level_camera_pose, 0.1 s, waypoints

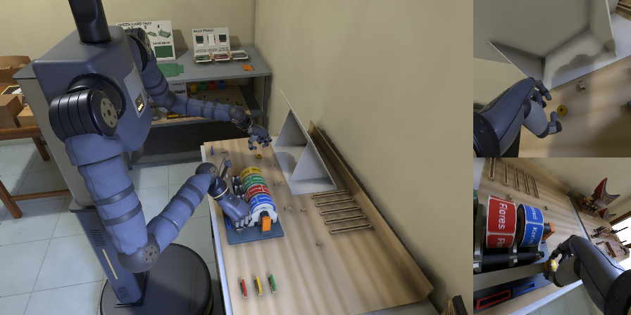R 5 814 669, 0 100 0, 89 0 -46, 12, tips 15 28 125, 16 65 125, 7 45 70, -10 41 62, -21 40 56. L 99 823 1107, 0 100 0, -92 0 -39, 16, tips 17 -25 106, 17 -68 107, 6 -44 74, -10 -41 66, -21 -39 59. Base. Camera 891, 0 62 79, 100 1 0
R501704417500600500589500454012t500500500i500500500m500500500r500500500l500500500 L525706527500600500408500461016t500500500i500500500m500500500r500500500l500500500 B500500500

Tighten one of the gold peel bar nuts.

R501703417500600500589500454018t500495500i499506500m500500499r500500499l500500499 Lm500500499
